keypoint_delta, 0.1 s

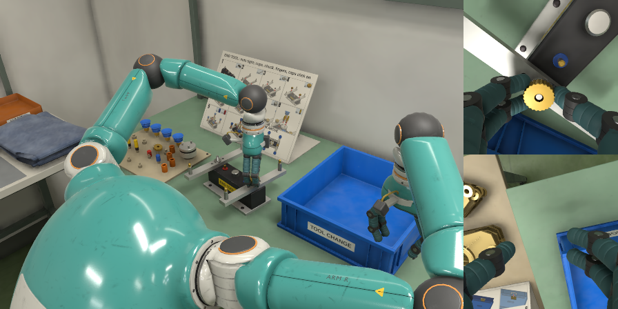R 292 591 626, 0 100 0, -61 0 79, 51, tips 0 -34 145, 12 34 147, -12 34 147. L 32 685 994, 0 100 -3, 25 3 97, 20, tips 0 19 145, 12 -18 147, -12 -18 146. Camera 774, -2 52 85, 100 4 0

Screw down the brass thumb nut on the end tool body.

R500500500t500500500i500500500m500500500 L503500500504499480491500519t500485493i500514495m500512496
